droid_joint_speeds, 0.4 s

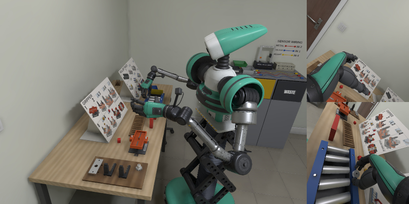R joints -25 40 51 97 81 -88 -64, 282 -543 924, 0 0 -100, 81 59 0, 32, tips 15 23 124, 24 70 125, 6 70 125, -10 40 65, -21 39 59. L joints 16 31 -3 129 69 -50 68, 460 78 1226, 9 -99 -10, -100 -9 -2, 96, tips 15 12 123, 21 -106 124, 4 -106 125, -13 -107 122, -28 -104 102. Torso joints 333. Base. Camera 683 946 1686, -26 -85 -47, -96 28 3

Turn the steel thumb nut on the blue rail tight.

[0.33, 0.68, -0.73, -0.66, 0.46, -0.57, -1.45, 0.92, 0.003, 0.037, -0.011, -0.002, -0.016, -0.004, 0.000, -0.017, -0.006, 0.000, 0.000, -0.006, 0.000, 0.001, -0.005, 0.00, 0.00, 0.00, 0.00, 0.01, 0.00, -0.01, 0.00, 0.000, 0.000, 0.000, 0.000, 0.000, 0.000, 0.000, 0.000, 0.000, 0.000, 0.000, 0.000, 0.000, 0.000, 0.000, 0.000, 0.000, 0.000, 0.000]
